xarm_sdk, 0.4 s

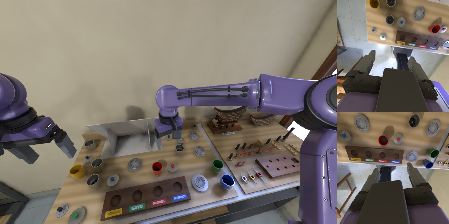R 455 -73 328, -1 -1 -100, 28 -96 0, 78. L 401 290 410, 1 -1 -100, 0 -100 1, 94. Base. Camera 136 -14 716, 80 -14 -58, -18 -98 0
right.set_servo_cartesian([455.4, -73.3, 327.6, 179.7, 0.4, 16.4])
right.set_gripper_position(705)
left.set_servo_cartesian([401.4, 290.4, 409.7, 179.5, -0.3, -0.1])
left.set_gripper_position(850)
base.move(0.0, 0.0, 0.0)

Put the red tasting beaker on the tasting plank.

right.set_servo_cartesian([489.4, -28.8, 221.9, 180.0, -0.2, 28.6])
left.set_servo_cartesian([390.6, 300.6, 412.0, 179.9, 0.1, 0.0])
